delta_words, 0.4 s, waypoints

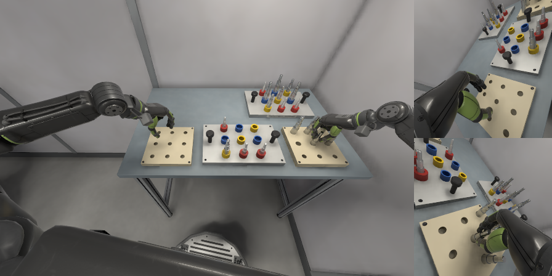R 458 482 399, 0 100 0, -52 0 86, 8, tips 15 35 125, 24 59 126, 6 58 125, -10 40 62, -22 40 56. L -163 423 386, 1 100 0, -59 1 -81, 46, tips 15 -16 124, 23 -78 126, 7 -77 125, -10 -41 66, -21 -39 59. Base. Camera 550, 0 77 63, 100 0 0

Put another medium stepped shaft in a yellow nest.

R up 26 close 8t502512496i498493498m500494497r500501496l501501497 L right 0 open 1t500501500i500499500m500499500r500500500l500500500 B500500500
